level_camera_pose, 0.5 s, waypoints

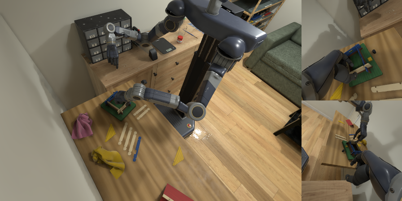R -181 771 836, 4 99 -15, 23 -16 -96, 21, tips 15 22 124, 15 72 126, 6 43 74, -10 40 66, -21 39 60. L -102 808 540, 0 100 0, 86 0 -51, 11, tips 15 -28 124, 16 -65 126, 6 -43 74, -10 -40 66, -21 -39 59. Base. Camera 904, 7 82 57, 100 -8 0
R455693459504599485523484404021t500500500i500500500m500500500r500500500l500500500 L474702385500600500586500449011t500500500i500500500m500500500r500500500l500500500 B500500500

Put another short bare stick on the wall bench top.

L474707385500600500586500449000t499493500i501511500
